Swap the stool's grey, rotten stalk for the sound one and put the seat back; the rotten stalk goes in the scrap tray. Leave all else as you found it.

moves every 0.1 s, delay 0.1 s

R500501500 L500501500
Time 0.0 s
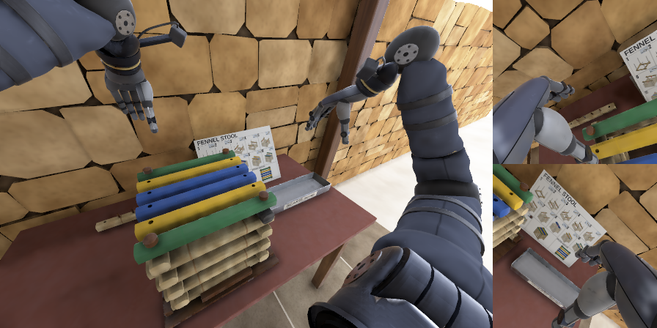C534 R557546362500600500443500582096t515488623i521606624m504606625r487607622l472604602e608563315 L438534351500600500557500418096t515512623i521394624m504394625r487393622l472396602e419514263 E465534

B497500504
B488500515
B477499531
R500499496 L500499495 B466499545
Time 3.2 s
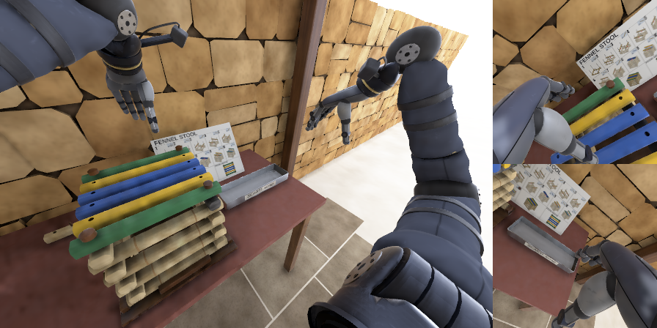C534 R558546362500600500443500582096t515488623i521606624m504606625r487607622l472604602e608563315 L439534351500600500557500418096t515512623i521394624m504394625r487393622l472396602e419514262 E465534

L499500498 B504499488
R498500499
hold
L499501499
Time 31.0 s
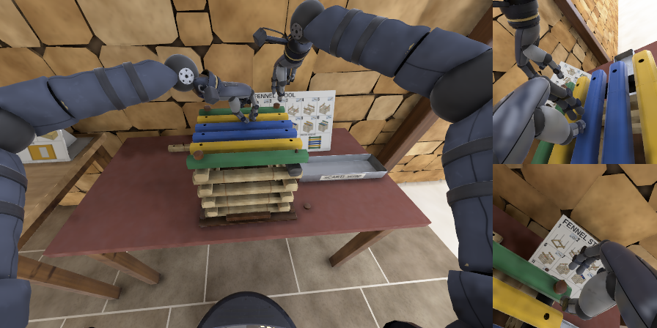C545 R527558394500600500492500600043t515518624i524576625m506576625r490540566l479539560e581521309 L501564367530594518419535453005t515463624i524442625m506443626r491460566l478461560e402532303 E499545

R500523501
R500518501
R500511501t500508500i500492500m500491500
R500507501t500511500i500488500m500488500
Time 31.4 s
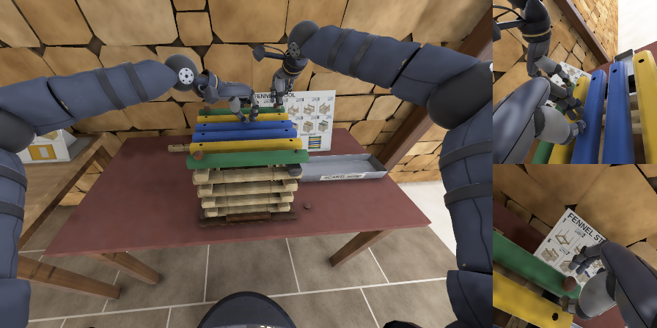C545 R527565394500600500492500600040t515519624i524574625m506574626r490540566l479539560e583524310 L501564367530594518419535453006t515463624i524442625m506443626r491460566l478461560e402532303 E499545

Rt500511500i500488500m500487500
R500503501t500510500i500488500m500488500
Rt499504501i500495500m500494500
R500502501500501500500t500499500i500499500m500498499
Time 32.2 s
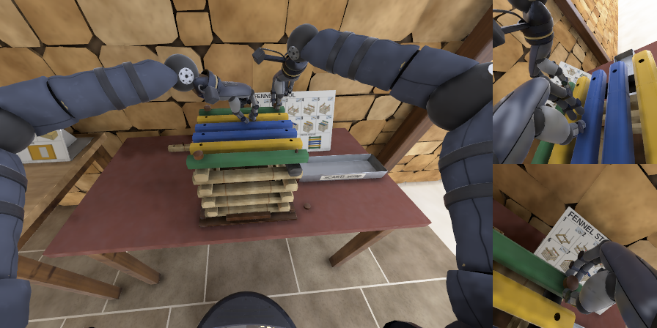C545 R527565394500600500492500600014t515531624i524560625m506560625r490540563l479539557e583524310 L501564367530594518419535453006t515464624i524442625m506443626r491460566l478461560e402532303 E499545

R500495501t502521493i498489497m500488495r500500497l501501498 Lt499510502
R500491501i498489496l500500498
R500485501m500489495r500500497l500500498e497491497
R500482501m499491496l500500498e495490498
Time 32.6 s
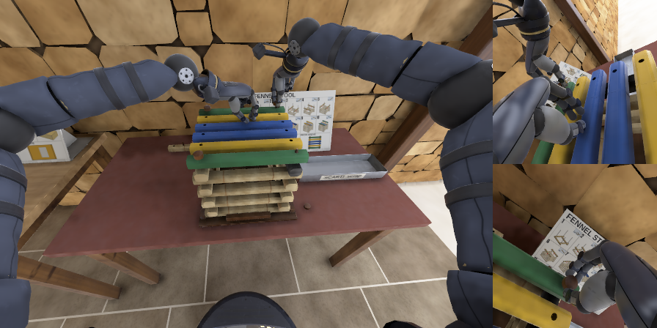C545 R527561394500600500492500600014t515530624i524560625m507558625r490540560l479540555e582523309 L501564367530594518419535453005t515463624i524442625m506443626r491460566l478461560e402532303 E499545

R500481502t502515495i498491497m499494497r500501497l500501498e495491498
R500485501l500501498e495493498
R499490501r500501498l500501498
Rt502516495m500495498
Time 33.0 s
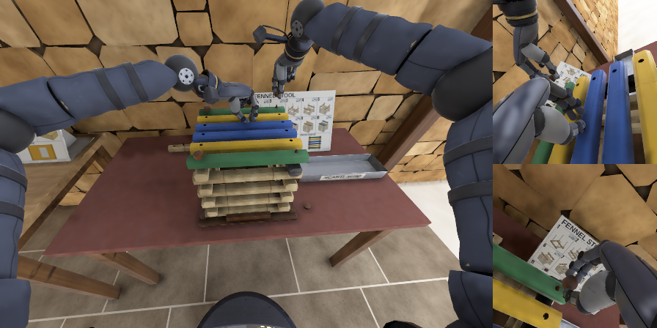C545 R527553394500600500492500600015t515530624i524561625m506558625r490541557l479541552e580519309 L501564367530594518419535453005t515463624i524442625m506443626r491460566l478461560e402532303 E499545

hold
Rr499501499l500501499
R501502501 Lt499511503
hold
hold
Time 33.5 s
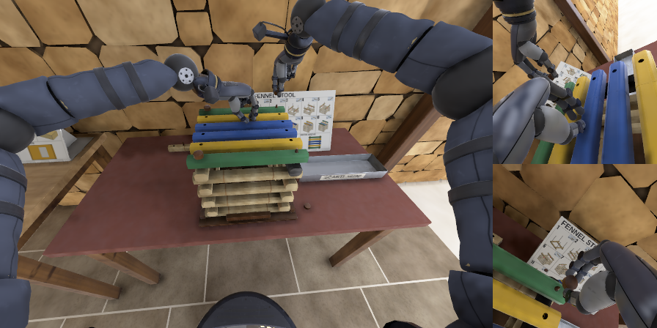C545 R527553394500600500492500600015t515530624i524561626m506559625r490542556l478542551e580519309 L501564367530594518419535453005t515463625i524442625m506443626r491460566l478461560e402532303 E499545

R501502502
Lt499512502
hold
hold
R504502496500498500500
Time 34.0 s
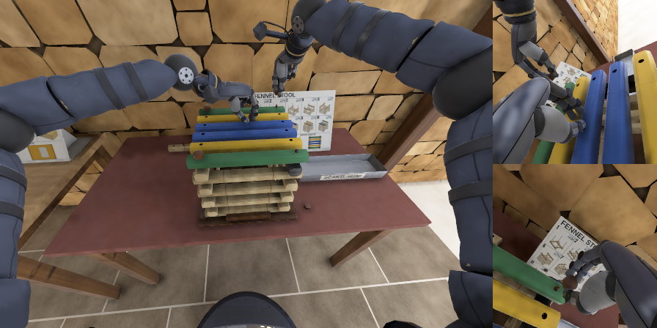C545 R527553394500600500492500600015t515530624i524561626m506559625r490542556l478542551e580519309 L501564367530594518419535453005t515463625i524442625m506443626r491460566l478461560e402532303 E499545

R509502490500495500500
R518502479500492500500 Lt499513502
R525502469500489500500
R530504463499486501500t502517495i498490497m500494498r500501500
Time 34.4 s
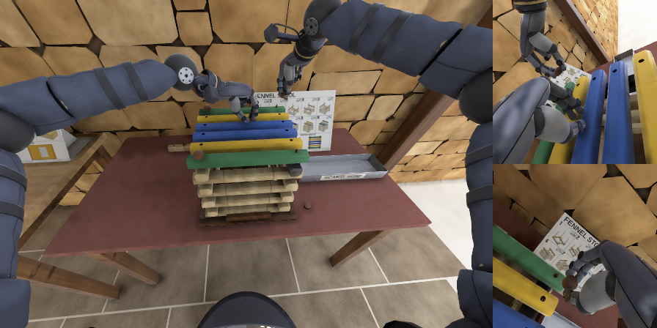C545 R534554385501600501481499598015t515530624i524561626m506559625r490542556l478542551e593520303 L501564367530594518419535453005t515463624i524442625m506443626r491460566l478461560e402532303 E499545

R531507460499483501500t503519494i498489496m499493497e549509471 Lt498513502
R530512461499482500500t503521493i497487495m499492496
R528516463499482500500t503522493m499491496
R525522467499482500500
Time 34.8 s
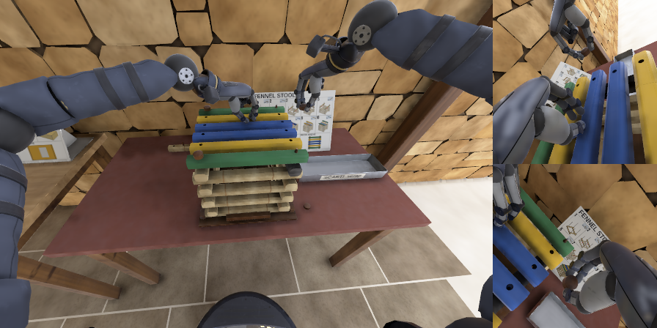C545 R547558368500600501457499590014t515530624i523561626m506558625r490543556l478542551e613526291 L501564367530594518419535453006t515464624i524442625m506443626r491460566l478461560e402532303 E499545

R523528470499483500500 Lt499512502
R521536474499489500500
R518542477
R514548482t502518494i499488496m500494498e517518479
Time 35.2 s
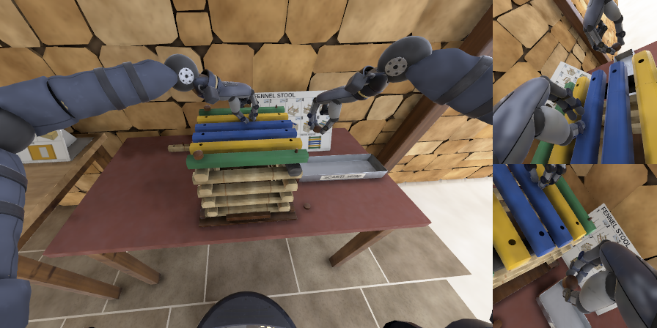C545 R556572356500600501443499582014t516531624i523561626m505558625r490543556l478542551e625537280 L501564367530594518419535453006t515464624i524442625m506443626r491460566l478461560e402532303 E499545

R510551488499500500500t502515495i499489496m501496498e512517485
R506553493e508517491 Lt500512502
R504554496m500495498e504515496
R501554499i498490497 Lt500511502
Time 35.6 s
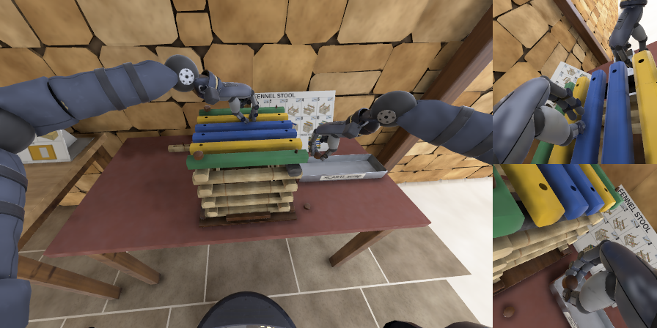C545 R559594352500600500443500582015t515530624i524561625m506559625r490543556l478542551e629544275 L501564367530594518419535453006t515464624i524442625m506443626r491460566l478461560e402532303 E499545

R500554500
R499555500t502517495i498489496
R499555501t502518494i497488495m500493497
R499554501t502516495i497489496m500494497e495514510 Lt500511503
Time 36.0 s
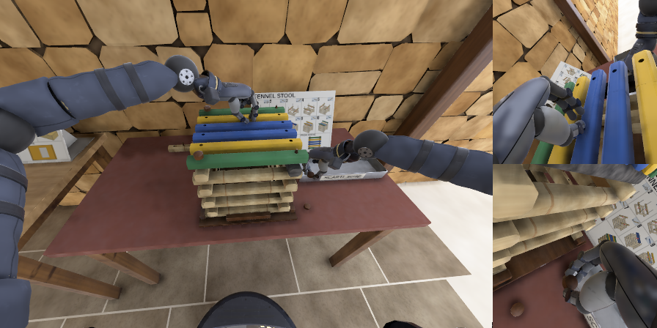C545 R559617352500600500443500582014t515530624i524561625m506559625r490543556l478542551e628551277 L501564367530594518419535453006t515464623i524442625m506443626r491460566l478461560e402532303 E499545

R500553500t502518494i497488496m500493497e494515509 Lt500510503
R500545501t502521493i498487495m500492496e495514508
R501535500t502522492i498486495e495512507
R501524501t502518494i498488496m500494497
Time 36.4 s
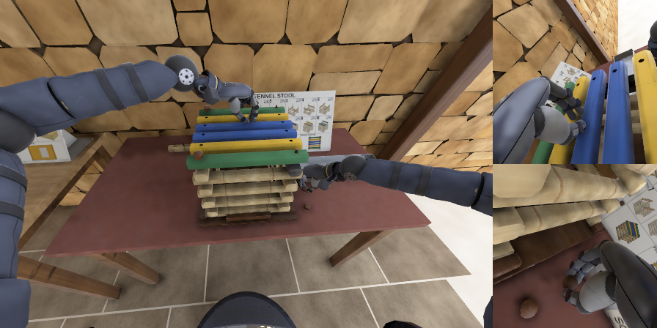C545 R559636351500600500443500582014t515530624i524561625m507558625r490543556l478542551e626556281 L501564367530594518419535453005t515463624i524442625m506443626r491460566l478461560e402532303 E499545

R501516501t501511497i499492498m500497499
R500509501t500504499i500497499m500499499
R500504501t500499500i500501500m500501500
Rt500498500i499502500m500502500
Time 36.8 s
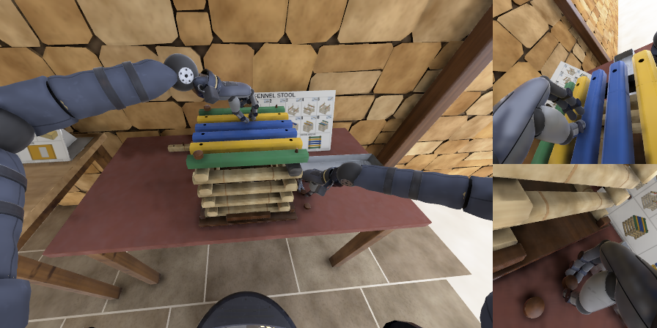C545 R559640352500600500443500582017t515529624i524561626m507560625r490543556l478542551e625558282 L501564367530594518419535453005t515463624i524442625m506443626r491460566l478461560e402532303 E499545

Rt500497500i499504500m500503500 Lt499511503
Rt500497500i500505500m500504500
Rt500489500i500514500m500514500r500499502l500498504
Ri500514499r500498506l500499503
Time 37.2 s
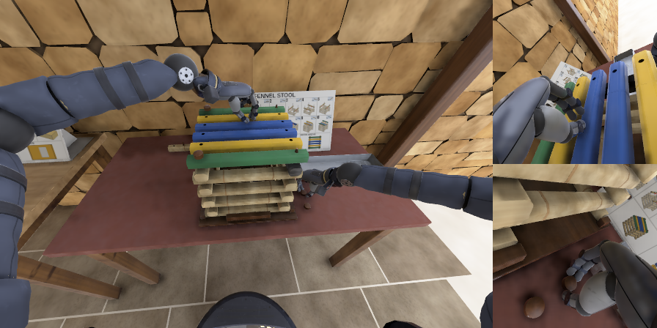C545 R559640352500600500443500582029t515524624i524568625m507566625r490542557l478541551e625558282 L501564367530594518419535453005t515463625i524442625m506443626r491460566l478461560e402532303 E499545

Rt500493500i500513499r500498506l501498506 Lt499512502
Rt500499500i500504500r500500502l501499503
Ri500498500r500500502l500500503
Rr500500502l500500502
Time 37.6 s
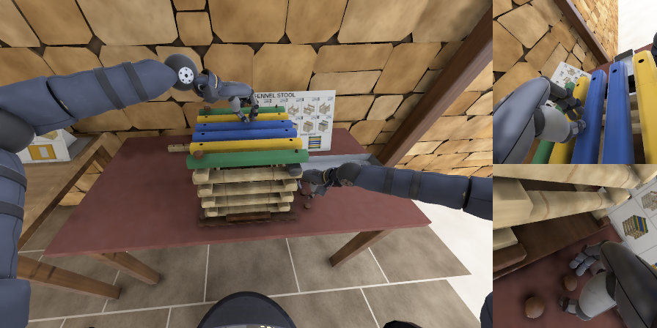C545 R559640352500600500443500582044t515518624i523578625m507575625r490541562l478540557e625558282 L501564367530594518419535453005t515463625i524442625m506443626r491460566l478461560e402532303 E499545

R499502500i500497500m499501500 Lt499512501
Rt500502500i500501501m499500500r500500503l501499502
Rt501507499i500499500m500497499r500500501l501500501
Rt501513498i500496499m500494498r500500498l501501498 Lt499512502
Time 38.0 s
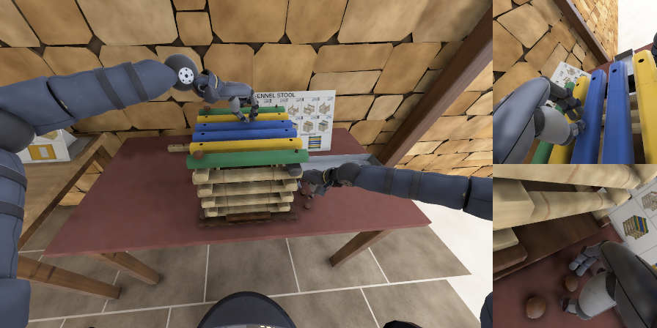C545 R559640351500600500443500582041t515520624i523577625m506574625r490541565l479539559e625558281 L501564367530594518419535453006t515463624i524442625m506443626r491460566l478461560e402532303 E499545

Rt501513498i500494499m500494499l501500497
R500498501t499494501i500500501m500503501r500500502l500500501 L500507501
R500492501r500500502l500500502 L500502501
R500479502r500500502l500500502 L500493500t499519502i500494500m500494499
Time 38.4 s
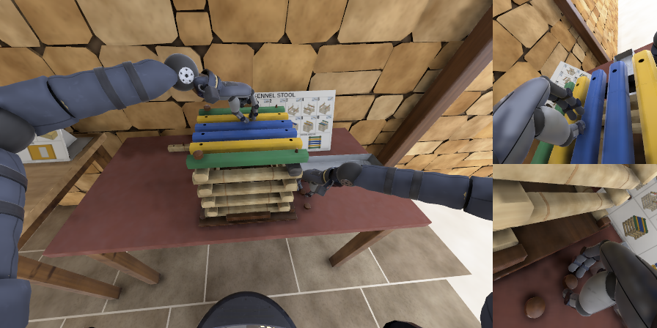C545 R559638351500600500443500582037t515522624i523574626m506573625r490541565l479539559e626557281 L502563367530594517419534453008t515465624i524442625m506443626r491460566l478461560e403532303 E499545

R500465501r500500501 L499481500t499518502m500494500e502489498
R500454500 L497474496500499500500t500509500e500484495
R500448499 L494478491499496500500t501494499
R500446499 L491488487498492501500t501489499m500499500
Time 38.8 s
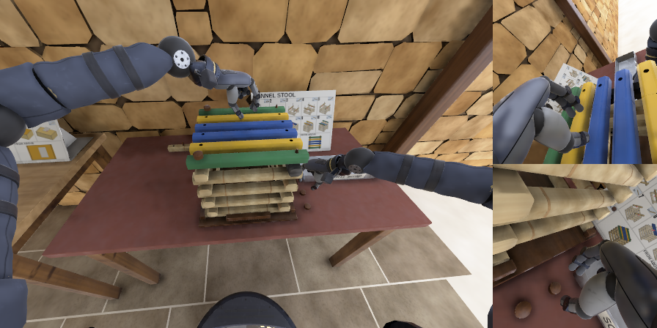C545 R559619351500600500443500582041t515519624i523575626m506575625r490540566l479539559e628551277 L500555366529594517420534450028t515480625i524437625m506437625r491460566l478461560e402526300 E499545

R499446501e503481493 L489495486497488502500
R500446501 L488500485496486502500t500498500i500497501m500497500
R499446500 L487501483495486502500t500501500m500497500e493475482
R497446501 L487501482495486502500e494475482
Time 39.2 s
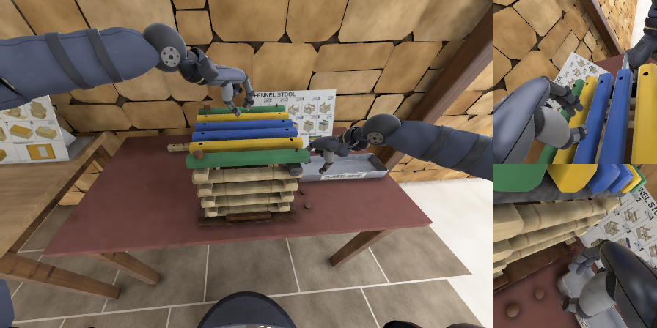C545 R559595351500600500443500582041t515519624i523575626m506575625r490540566l479539559e629543274 L495553359523596517430528434023t515472625i524434626m506434625r491460566l478461560e399517293 E499545

R494447502 L487501482496486503500i500499500e495479483
R489449503 L487502482496486503500t500503500i500497500m500497500
R483450505 L487502482496485503500
R477455506500498501500 L487502482495485502500
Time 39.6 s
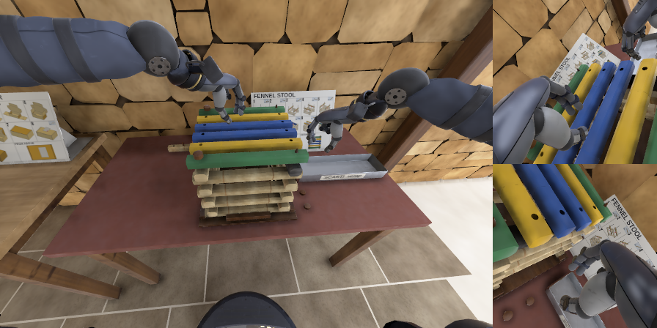C545 R555572353500600500443500582041t515519624i523575626m506575625r490540566l479539559e626536278 L489554351516597515445522419028t515475625i524432626m506431625r491460566l478461560e397509286 E499545

R471461506502495502500 L487501482495486502500
R467469507503491504500t500505500i500495500m500495500 L487502483496486503500t500502500i500498500m500498500
R464475508505487506500 L487501483496486503500
R461482510506485507500t500505500i500494500m500495500e484495518 L487501482495486503500m500498500e501486487
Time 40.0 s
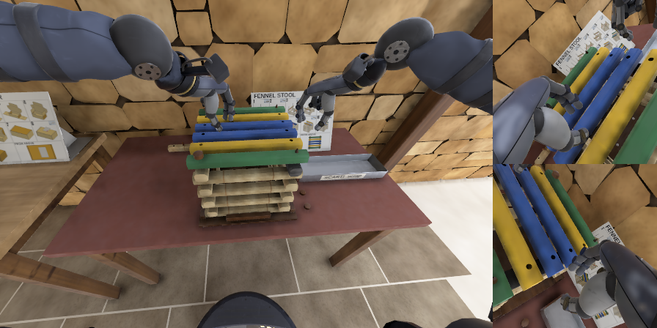C545 R541557356494600504433493574034t515522624i523571626m506571625r490540566l479539559e619531286 L483554343510599512464515408032t515477625i524430626m506429625r491460566l478461560e396504281 E499545

R456487511506484508500t500504500i500495500m500495500e481497521 L487501482495486502500e502486487
R452493512506484508500t500504500i500494500m500495500e478501524 L487501483496486502500t500503500i500497500m500497500
R450497513506485507500t500504500i500495500m500495500 L486502483496486503500
R449499513505486507500t500504500i500494499m500495500 L486502483495487503500t500505500i500495500m500496500
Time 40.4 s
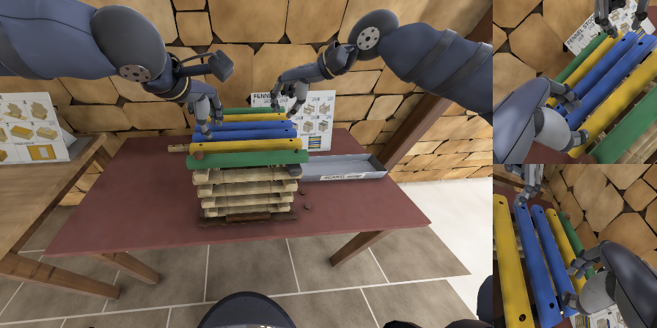C545 R520553361482598510419480555023t515527624i523564626m506565625r490540566l479539559e609531296 L477554335505600507484508402037t515479625i524427626m506427626r491460566l478461560e396499275 E499545

R448501512505486507500t500504500m500495500 L487502483495486503500
R451504511505487507500t500504500i500495500m500495500 L488502483496487502500
R457508510505488507500t500505500m500495500e472514521 L490501485497489502500
R469512508504491505500t500505500m500497500e480512514 L492501489497491502500
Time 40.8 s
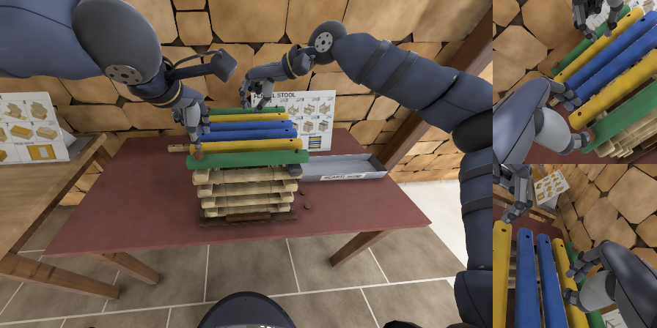C545 R498554366470595511412468536012t515532624i523559626m506559625r490540566l479539559e596536307 L472555328502600502503502400043t515482625i524424626m506424626r491460566l478461560e397496271 E499545

R484515504t500501500m500499500 L495501493498494501500
R496512501t501507498i500496499m500497499r500500499 L497501496498497501500
R500507499t500502500i500499500m501500500r500499500 L499501498499499501500
Rt500506499i500497499m500498499r500500499
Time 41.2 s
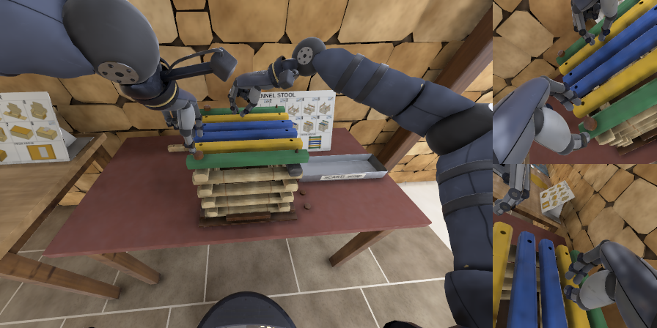C545 R494559367468594512412466533004t516537624i523556625m506556625r490540565l479539559e593539309 L470555326500600500509500400043t515482625i524424626m506424626r491460566l478461560e397495270 E499545

R500501500t499499501i500502501m500501501r500500501
Ri500502500
Ri500502500
hold
R501500499t500499500
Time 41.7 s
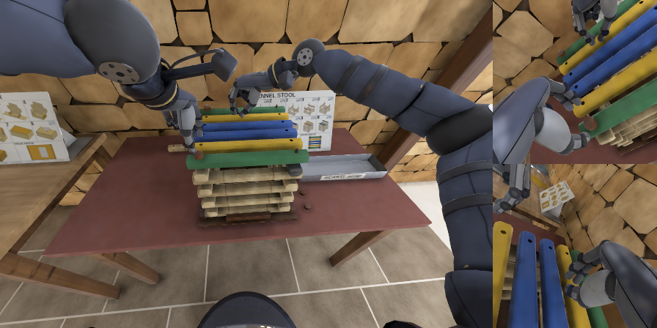C545 R494559367468594512412466533006t515537624i523557625m506557626r490540566l479539559e593539309 L470555326500600500509500400043t515482625i524424626m506424626r491460566l478461560e397494270 E499545

hold
R500500500
hold
hold
R500507499 L500506500
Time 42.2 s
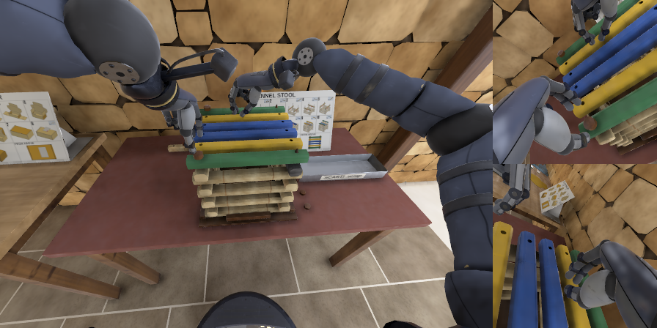C545 R494558367468594512412466533007t515536624i524558625m506557626r490540566l479539559e593539309 L470555326500600500508500400043t515482625i524424626m506424626r491460566l478461560e397494271 E499545

R500513498 L500512500
R500515499 L500519500
R500514499 L500523500e502502506
R500512499 L499519500
